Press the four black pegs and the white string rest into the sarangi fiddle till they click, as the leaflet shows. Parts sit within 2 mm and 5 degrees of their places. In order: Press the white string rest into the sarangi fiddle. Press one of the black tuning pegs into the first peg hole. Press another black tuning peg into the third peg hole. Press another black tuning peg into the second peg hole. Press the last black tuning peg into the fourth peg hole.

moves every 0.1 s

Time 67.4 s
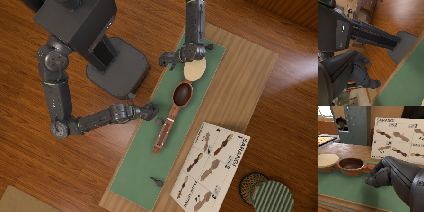C585 R496741274535579551583500444000t513531605i514546605m505537562r492534555l482533550e390733247 L509746323478589461587500451032t512491605i512430605m505463563r492467555l482467550e529691396

B502567494
B503569495
B503569495
B502567495
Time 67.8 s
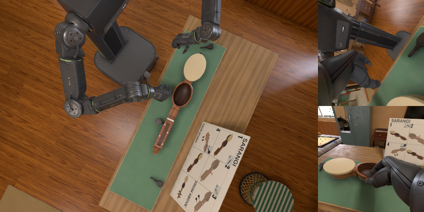C585 R512741296535579550582500443000t513531605i514546605m505537562r492534555l482533550e405733271 L525746345477589461586500449032t512491605i512430605m505463563r492467555l482467550e546691417

B502563495
B502557495
B502550496
B501541497
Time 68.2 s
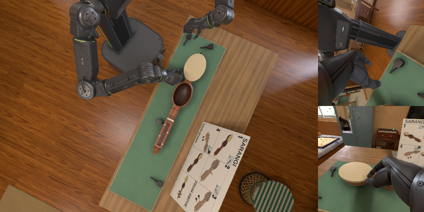C585 R524741314536579550581500442000t513531605i514546605m505537562r492534555l482533550e417733290 L539746362476589461585500448032t512491605i512430605m505463563r492467555l482467550e561691435

B501531498
B501520498
hold
hold
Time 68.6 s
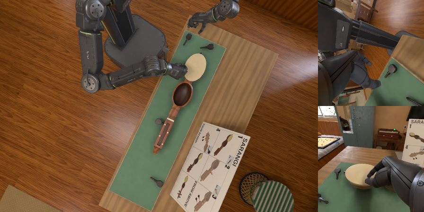C585 R528741319536579550581500441000t513531605i514546605m505537562r492534555l482533550e422733298 L543746368476589461585500448032t512491605i512430605m505463563r492467555l482467550e567691441

hold
hold
hold
hold
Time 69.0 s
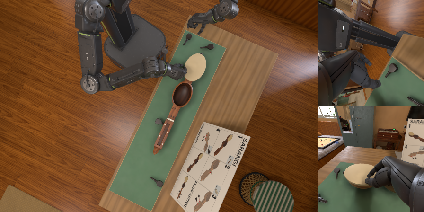C585 R528741318536579550581500441000t513531605i514546605m505537562r492534555l482533550e422733298 L543746367476589461585500448032t512491605i512430605m505463563r492467555l482467550e567691441

hold
hold
L498504502499500499500
L498510504498500499500
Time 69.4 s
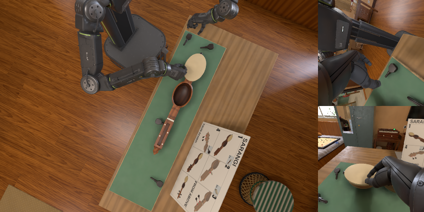C585 R528741318536579550581500441000t513531605i514546605m505537562r492534555l482533550e422733298 L542746367477589461585499448032t512491605i512430605m505463563r492467555l482467550e567691441

L497521508497500498500
L497531510496499498500
L496538510498500499500e501517505
L496542509500501500500e500518498
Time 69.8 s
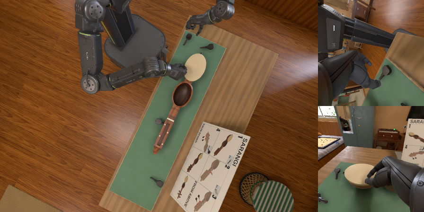C585 R528741318536579550581500441000t513531605i514546605m505537562r492534555l482533550e422733298 L542756370478588458585497448032t512491605i512430605m505463563r492467555l482467550e567695444

L496540506503501501500
L497536503503501502500t500498499i500503500
L497527501t500496499i500506500
L498518500t500496500
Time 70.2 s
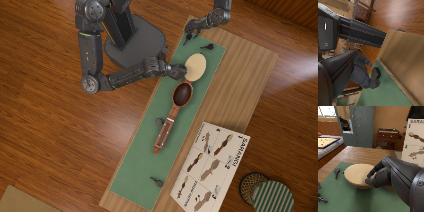C585 R528741318536579550581500441000t513531605i514546605m505537562r492534555l482533550e423733298 L541767370476589461585500447027t512488604i512434605m505463563r492467555l482467550e567700442

Lt500495500i500505500
Li500505500
L499501501t500496500
Lt500496500i500504500
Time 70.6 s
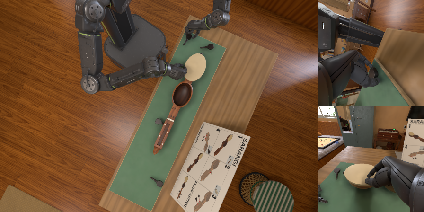C585 R528741318536579550581500441000t513531605i514546605m505537562r492534555l482533550e423733298 L541769370476589461585500447020t512484604i513439605m505463563r492467555l482467550e567702441

Lt500496500i500504500
Lt500496500i500504500
Lt500496500i500504500
Lt500499500i500501500
Lt501494499i501506499m500500499r499500499
